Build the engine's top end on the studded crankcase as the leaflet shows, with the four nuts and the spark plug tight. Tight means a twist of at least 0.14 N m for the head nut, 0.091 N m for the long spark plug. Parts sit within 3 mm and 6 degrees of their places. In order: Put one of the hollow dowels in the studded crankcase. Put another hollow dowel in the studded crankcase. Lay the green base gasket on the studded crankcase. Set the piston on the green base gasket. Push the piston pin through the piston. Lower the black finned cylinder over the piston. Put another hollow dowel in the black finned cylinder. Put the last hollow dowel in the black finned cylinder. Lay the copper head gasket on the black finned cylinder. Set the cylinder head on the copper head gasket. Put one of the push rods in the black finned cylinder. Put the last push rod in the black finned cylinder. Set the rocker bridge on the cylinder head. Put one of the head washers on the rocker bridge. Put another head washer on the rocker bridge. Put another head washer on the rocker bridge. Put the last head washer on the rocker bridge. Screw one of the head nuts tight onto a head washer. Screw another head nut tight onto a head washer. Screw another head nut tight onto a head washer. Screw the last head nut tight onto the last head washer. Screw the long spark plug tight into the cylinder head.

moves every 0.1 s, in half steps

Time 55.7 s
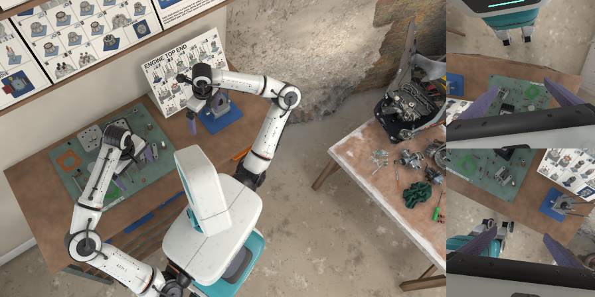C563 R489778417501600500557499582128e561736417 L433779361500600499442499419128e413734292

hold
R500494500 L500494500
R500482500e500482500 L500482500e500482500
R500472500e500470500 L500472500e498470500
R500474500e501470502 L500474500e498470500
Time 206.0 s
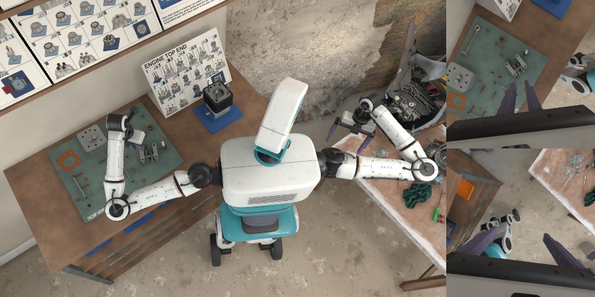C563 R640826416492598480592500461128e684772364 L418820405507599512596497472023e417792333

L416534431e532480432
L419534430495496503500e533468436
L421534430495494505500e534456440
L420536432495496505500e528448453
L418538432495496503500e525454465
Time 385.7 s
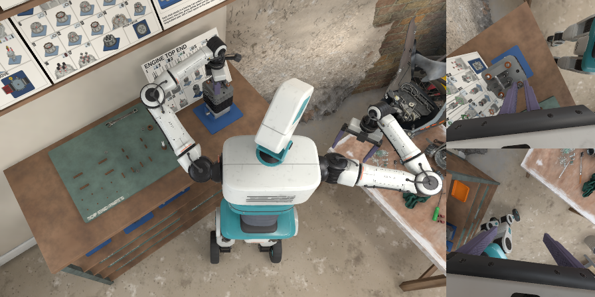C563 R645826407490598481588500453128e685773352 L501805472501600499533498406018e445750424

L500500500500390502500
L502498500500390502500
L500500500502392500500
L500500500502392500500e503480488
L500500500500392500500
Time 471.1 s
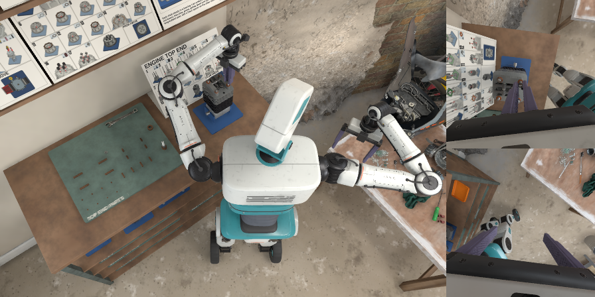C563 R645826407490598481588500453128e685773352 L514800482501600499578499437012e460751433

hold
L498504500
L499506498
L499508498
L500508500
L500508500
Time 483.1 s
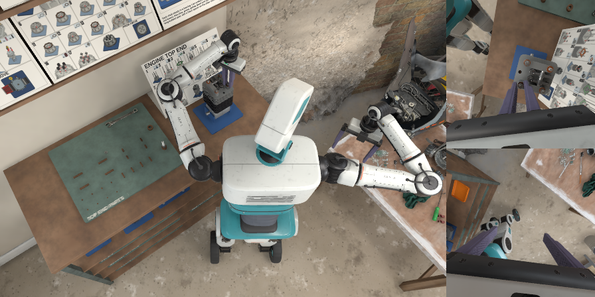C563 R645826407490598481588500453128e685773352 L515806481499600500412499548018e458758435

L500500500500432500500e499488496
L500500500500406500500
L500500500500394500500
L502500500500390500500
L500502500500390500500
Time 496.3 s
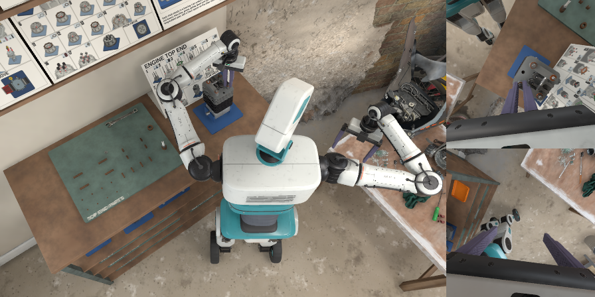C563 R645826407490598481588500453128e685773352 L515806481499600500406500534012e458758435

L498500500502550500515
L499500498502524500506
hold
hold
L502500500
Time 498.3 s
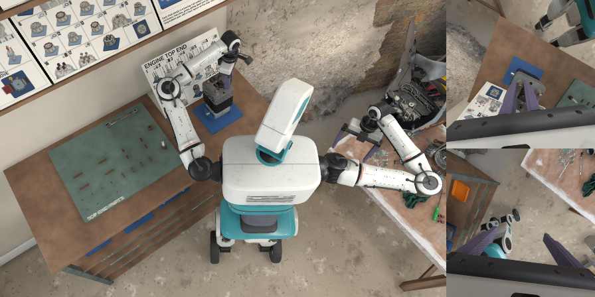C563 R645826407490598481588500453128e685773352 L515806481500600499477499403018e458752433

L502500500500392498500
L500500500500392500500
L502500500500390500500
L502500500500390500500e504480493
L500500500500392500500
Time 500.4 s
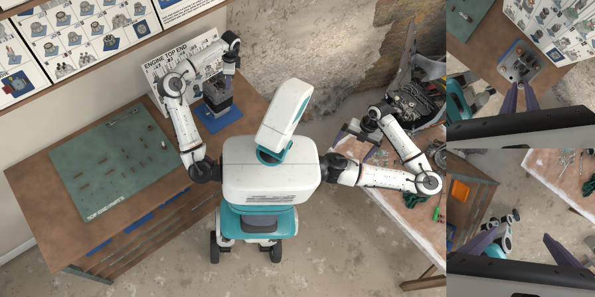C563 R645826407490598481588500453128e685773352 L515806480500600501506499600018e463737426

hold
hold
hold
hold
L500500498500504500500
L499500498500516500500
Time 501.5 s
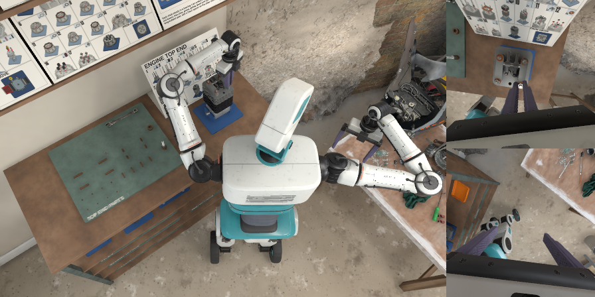C563 R645826407490598481588500453128e685773352 L514806481501600501568499574012e461741428

L498500500500610500500
L498500500500610500500e495514505
L498500500500610500500
L498500500500610500500
L498500500500608500500
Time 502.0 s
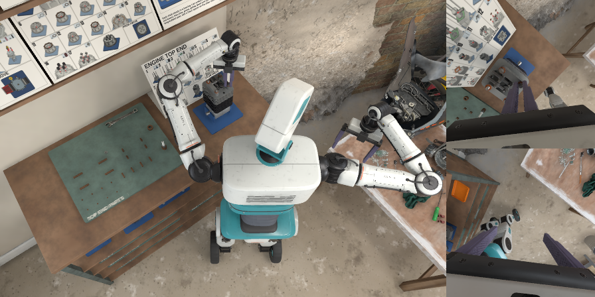C563 R645826407490598481588500453128e685773352 L514806481501600500598499479012e459746430

L500500500500608500500
L500500500500610500500
L500500500500610500500e499512506
L498502500500608500500
L499502498500608500500
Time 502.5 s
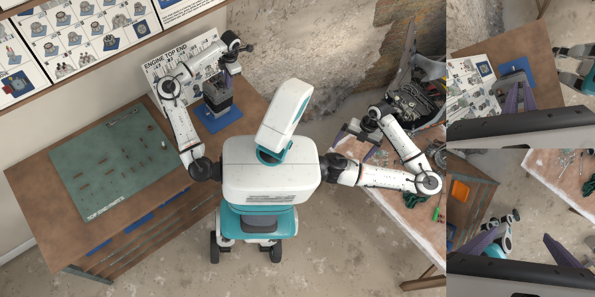C563 R645826407490598481588500453128e685773352 L514806482501600499533499406012e458750432

L499502498500610500500
L499502498500610500500
L500500498500610500500e499510504
L500500498500610500500
L500500498500610500500
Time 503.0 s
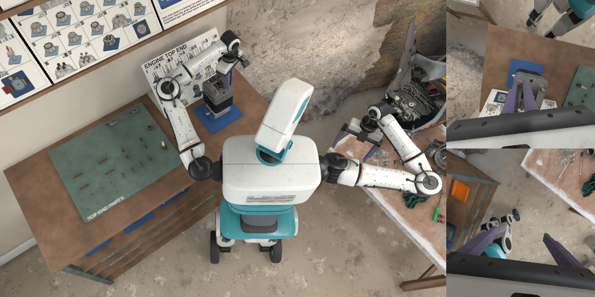C563 R645826407490598481588500453128e685773352 L515806482500600499436500423012e458754434

L499500498500610500500
L499500498500610500500
L499500498500608502500e501506502
L499500498500608502500
L499500498500604500500
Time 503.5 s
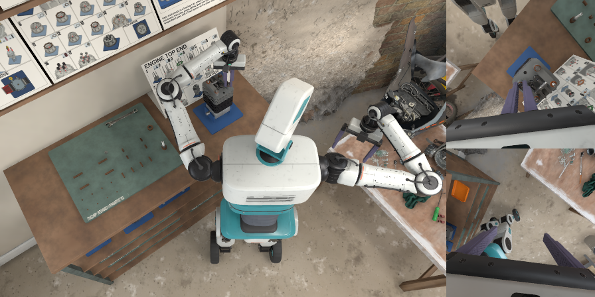C563 R645826407490598481588500453128e685773352 L515806481499600500401499515012e458757435

L499502498500580500500
L499502498500552500514
L499502498500526502506
hold
L498502500500500500500
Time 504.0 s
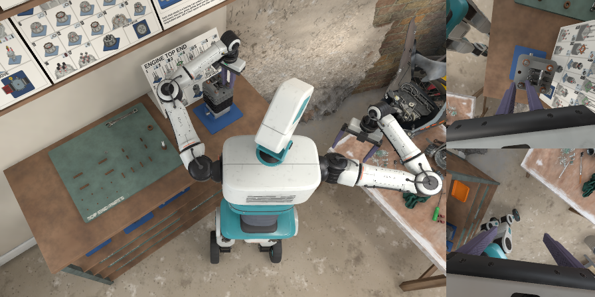C563 R645826407490598481588500453128e685773352 L515806480499600500417499555023e458759435

hold
hold
hold
hold
L502500500500484500500
L502500500500462500500
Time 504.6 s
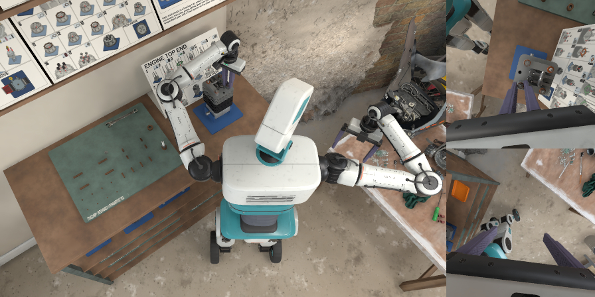C563 R645826407490598481588500453128e685773352 L515807481499600500412499547018e458759435

L500500500500432500500
L500500500500408500500e498486493
L500500500500396500500
L500500500500392500500
L500500500500392500500
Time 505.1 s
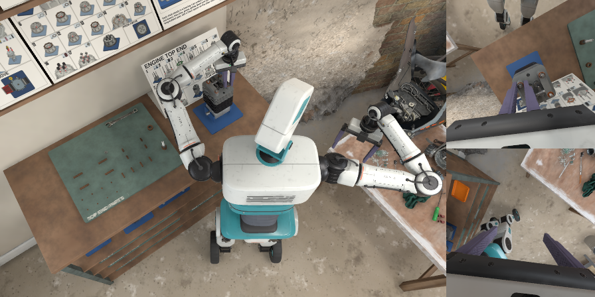C563 R645826407490598481588500453128e685773352 L515807481499600499408499461018e458756435

L500500500500392498500
L500500500500392498500e498484493
L500500500500392500500
L500500498498392500500
L500498500500392500500
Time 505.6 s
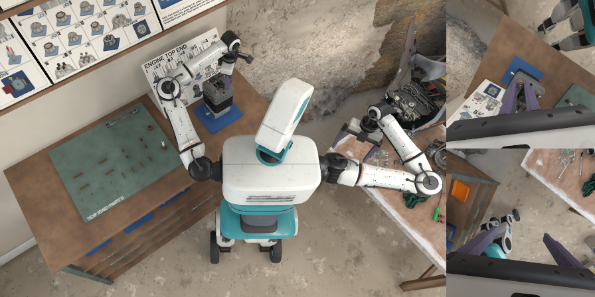C563 R645826407490598481588500453128e685773352 L515807482500600499485499401018e458753433

L500498500500392500500
L500500500500394498500e500484492
L500500500500394500500
L500500500500396500500
L500500500500420500500
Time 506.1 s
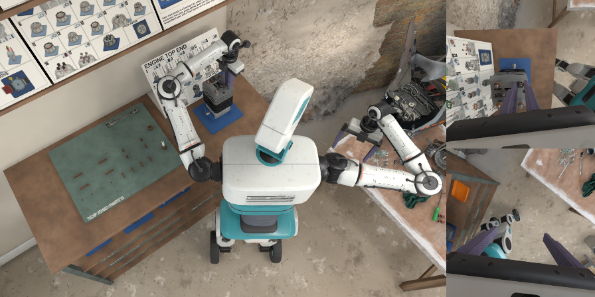C563 R645826407490598481588500453128e685773352 L514806481501600499574499432018e459749432

L500500500500450500500
L500500500500476500500
hold
hold
L500500502500500500482
hold
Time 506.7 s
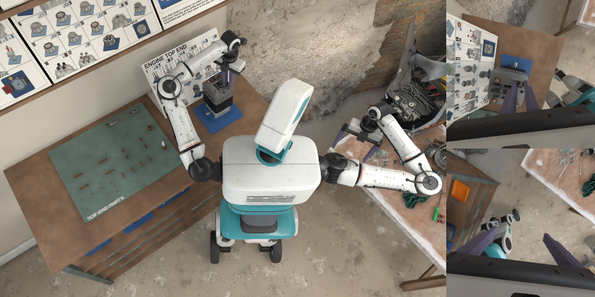C563 R645826407490598481588500453128e685773352 L514806481501600499584499445018e459748431

L500500500
hold
hold
hold
hold
hold
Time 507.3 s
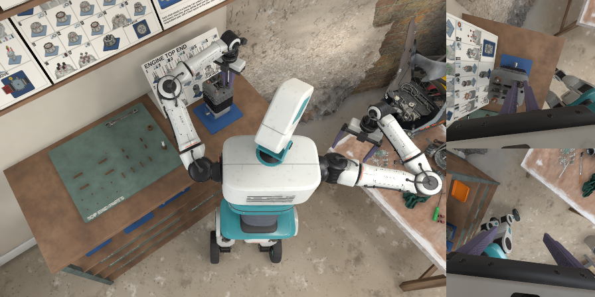C563 R645826407490598481588500453128e685773352 L514806481501600499584499445017e459748431

L500500500500516500500
L500500500502530500500
L500500500500526500500
L500500500500516500500
L500500500500520500500
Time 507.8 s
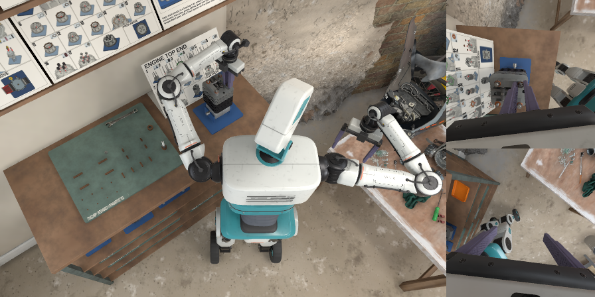C563 R645826407490598481588500453128e685773352 L514806482501600500573499431017e459749432

L498500500500532500500
L499500498500536500500
L500500498500536500500
L500500500500536500500e500498500
L500500500500536500500
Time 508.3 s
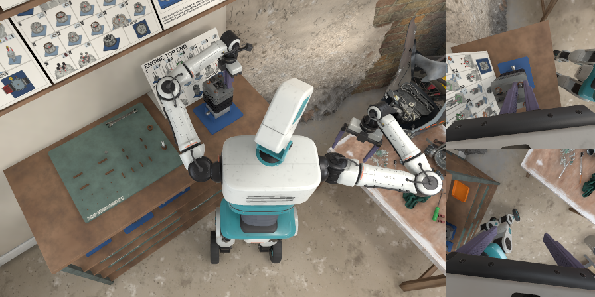C563 R645826407490598481588500453128e685773352 L514806482501600500547499412017e458750432

L500500500500538500500
L498500500500538500500
L500500498500536500500
L500500498500536500500
L500500498500536500500
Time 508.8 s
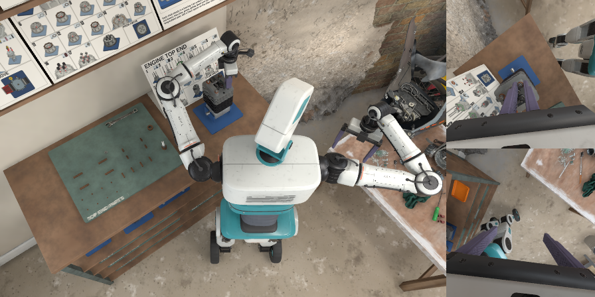C563 R645826407490598481588500453128e685773352 L514806482501600500513500401017e458751432

L499500498498536500500
L498500500498536501500
L500500500500536502500
L500500498500536500500
L500500498500536500500
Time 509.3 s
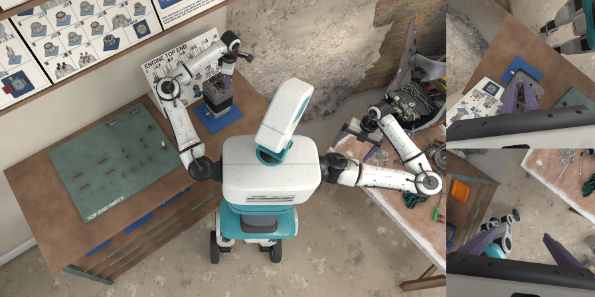C563 R645826407490598481588500453128e685773352 L515806482500600499479499402017e458753433

L500500500500536500500
L500500498500536500500
L498500500500536500500
L500500500500538500500
L500500498498536500500
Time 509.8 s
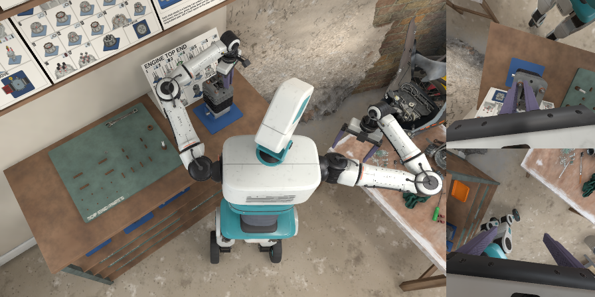C563 R645826407490598481588500453128e685773352 L515806482500600499446500416017e458754434

L500500498500536500500e502498500
L500500498500536502500
L500500498500536500500
L500500500500536500500
L500500500500536500500
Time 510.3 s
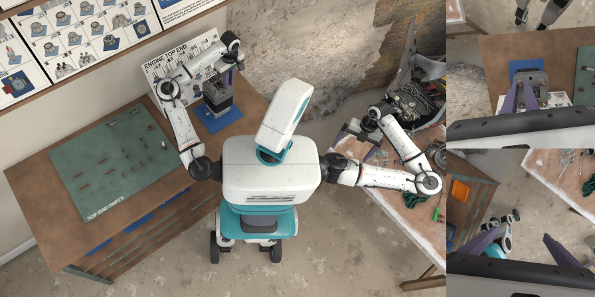C563 R645826407490598481588500453128e685773352 L515806481500600500421500439017e458755434

L500500500500536500500
L500500500500538500500
L500500500500538500500
L500500500500536500500
L500500500500536502500
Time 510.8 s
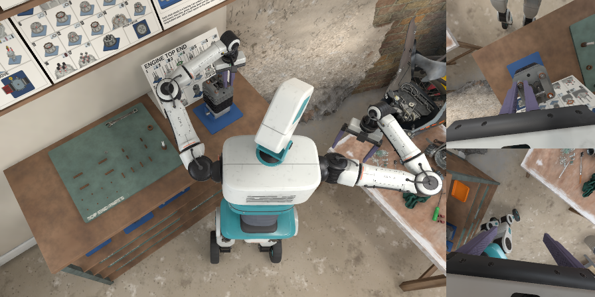C563 R645826407490598481588500453128e685773352 L515806481500600500405500470017e458757435

L500500498500534502500
L500500498500520500500
hold
hold
L500500500500500500515
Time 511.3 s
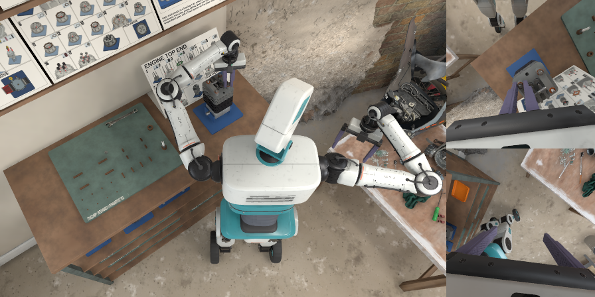C563 R645826407490598481588500453128e685773352 L515806481499600500401499486017e458757435

hold
hold
L500500500500500500494
hold
hold
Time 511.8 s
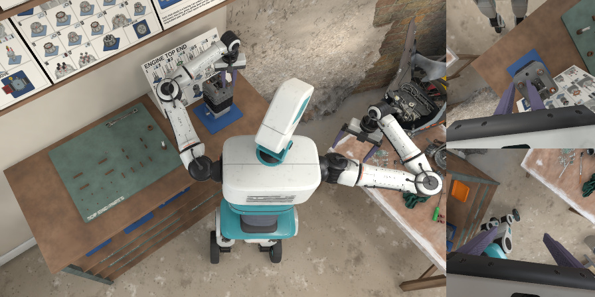C563 R645826407490598481588500453128e685773352 L515806481499600500401499486026e458757435

hold
hold
hold
L500500500500484500500
L500500500500462500500
L500500500500432500500e501486496
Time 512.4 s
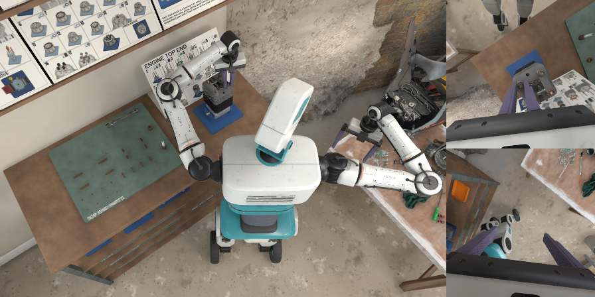C563 R645826407490598481588500453128e685773352 L515806481499600500404499473019e458757435

L500500500498406500500
L500500498498396500500
L502500500500392500500
L500500500500392500500
L500500500500392500500e500484492
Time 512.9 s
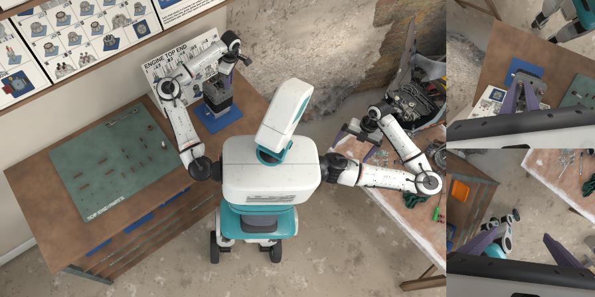C563 R645826407490598481588500453128e685773352 L515807481500600499467499406019e458754434

L500500502500392500500
L500498500500392500500
L498500500500392500500
L500500500500394500500
L500500500500394500500e501480490
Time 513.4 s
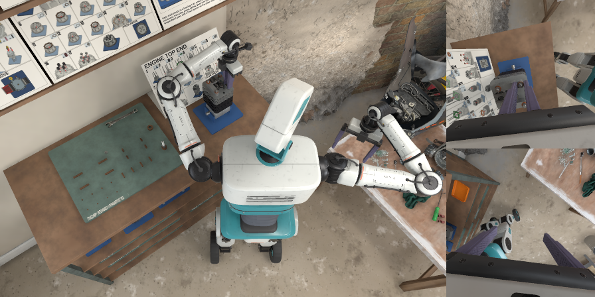C563 R645826407490598481588500453128e685773352 L514807481501600499562499422019e459750432

L500498500502392500500
L500498498500392500500
L502500500500398500500
L501500502500420500500
L500500500500448500500
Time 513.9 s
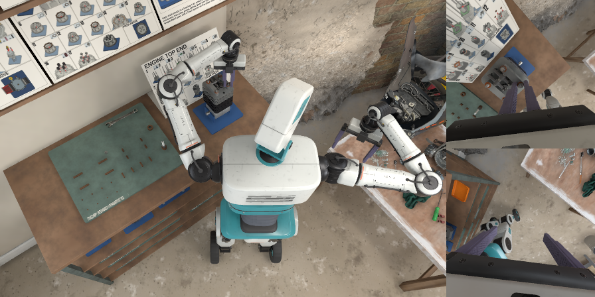C563 R645826407490598481588500453128e685773352 L514806481501600500600499503019e460745430

L500500498500476500500
hold
L500500500500500500500
L500500500500500500481
hold
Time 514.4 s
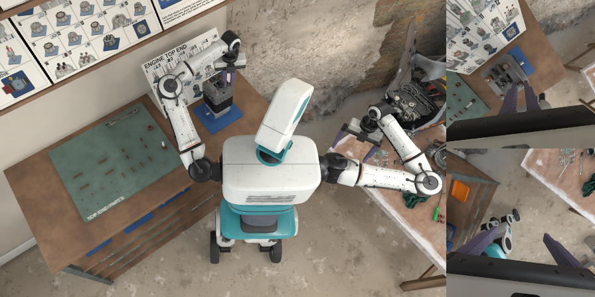C563 R645826407490598481588500453128e685773352 L514806481501600501599499514019e460745430

hold
hold
hold
hold
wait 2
L500500500500516500500
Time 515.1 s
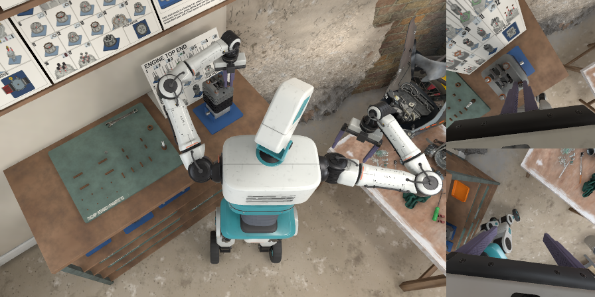C563 R645826407490598481588500453128e685773352 L514806481501600501599499514014e460745430

L500500500500534500500
L500502500500540500500
L500502500500538500500
L500502502500538500500e500500500
L500502502500540500500
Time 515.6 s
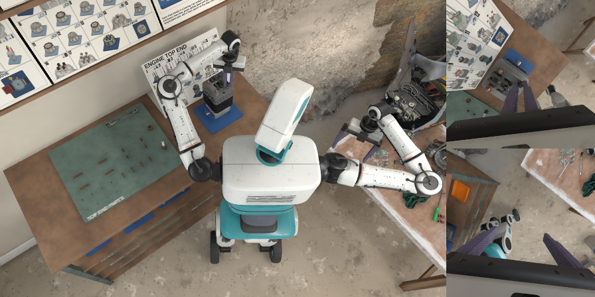C563 R645826407490598481588500453128e685773352 L514806481501600500598499480014e459746431

L500502502500538500500
L500502500500538500500
L500502500500538500500
L500502500500538500500
L500502500500538500500
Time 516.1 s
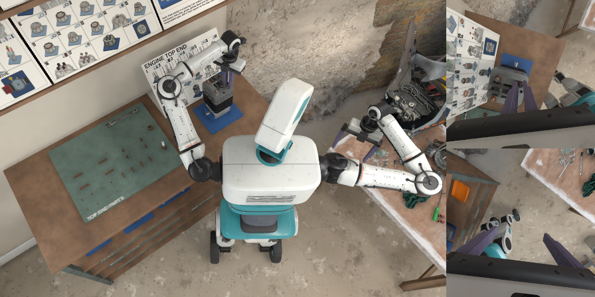C563 R645826407490598481588500453128e685773352 L514806481501600500584499446014e459748431

L500502500500540500500
L500502500500540500500
L500502500500538500500
L500502500500538500500
L500502500500540500500
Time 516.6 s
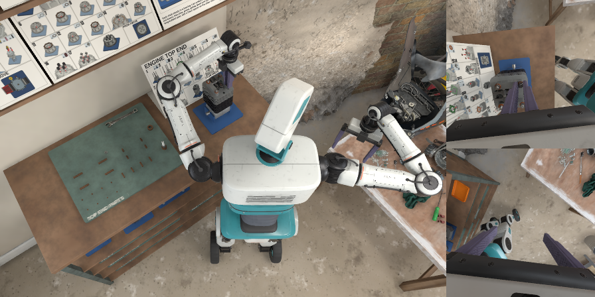C563 R645826407490598481588500453128e685773352 L514806481501600499559499419014e459750432

L500502500500540500500
L500502500500536500500
L500502500500528500500
L500502500500520500500
L500500500500494500500
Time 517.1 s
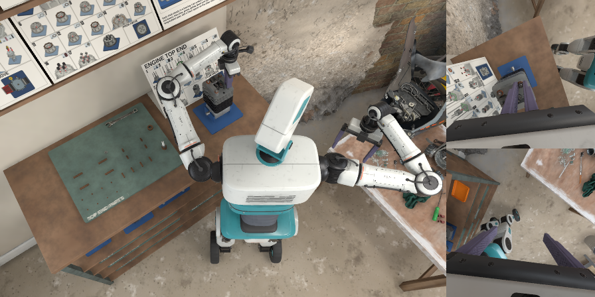C563 R645826407490598481588500453128e685773352 L514806482501600499534499406014e458751433

hold
hold
hold
hold
L500500500500510500500
L500500500500520500500
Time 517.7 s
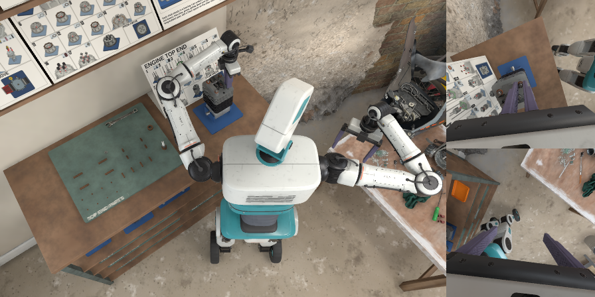C563 R645826407490598481588500453128e685773352 L514806482501600499537499407013e458751433

L500500500500522500500
L500500500500520500500
L500500500500518500500
L500500500500514500500
L500500500500510500500
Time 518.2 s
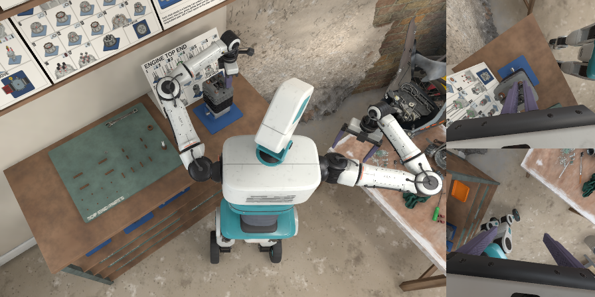C563 R645826407490598481588500453128e685773352 L514806482501600499521499402013e458752433

L500500500500508500500
L500500500500506500500
hold
hold
L500500500500502500514
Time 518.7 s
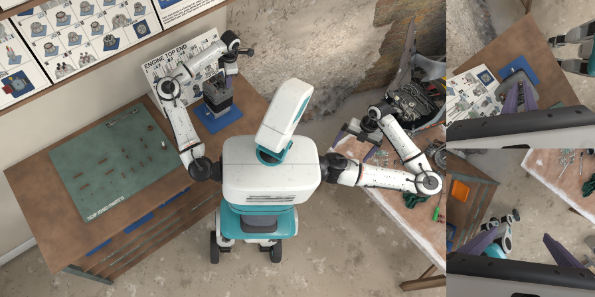C563 R645826407490598481588500453128e685773352 L514806482501600499517499401013e458752433

L500498500500500500506
hold
L500494500
L502480500
L502468500
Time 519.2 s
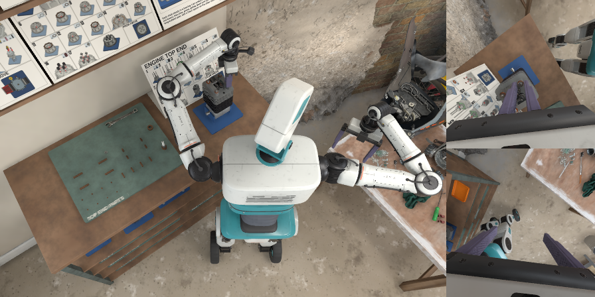C563 R645826407490598481588500453128e685773352 L514803482501600499517499402019e459751433

L502476500
L500492500
hold
hold
L487480495502498500500
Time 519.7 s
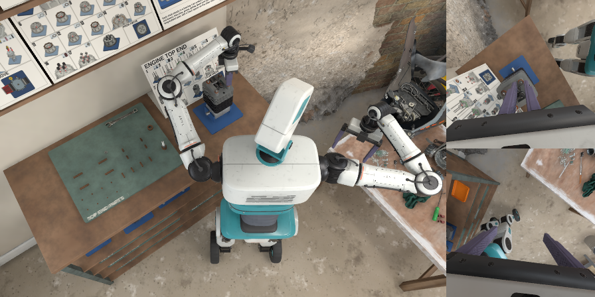C563 R645826407490598481588500453128e685773352 L514801482500600499517499402019e460750433

L468466488504496499500
L438476476508492500500
L414498466510488501500
L402510465513486499500e405514435
L398516464513486499503e408520430
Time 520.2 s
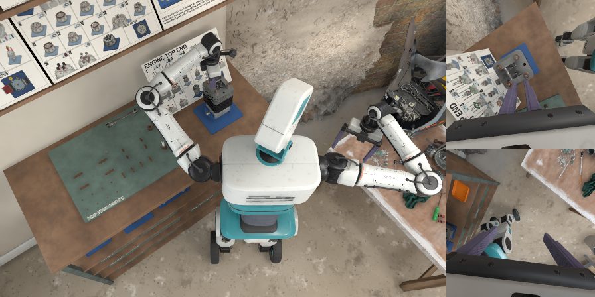C563 R645826407490598481588500453128e685773352 L494798474501600509527509404019e442750421

L398522462510486502500e417528428
L400524462507486504505e429532429
L402528463507486504500
L404530463507486504500
L404532463505486503500
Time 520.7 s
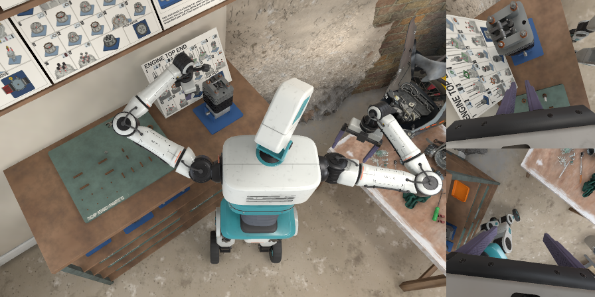C563 R645826407490598481588500453128e685773352 L467805464497598518539518410024e422760401

L404534463503486503500
L405534462501486504500
L403534459501486504500
L404536455499486504500
L403538453497486503500
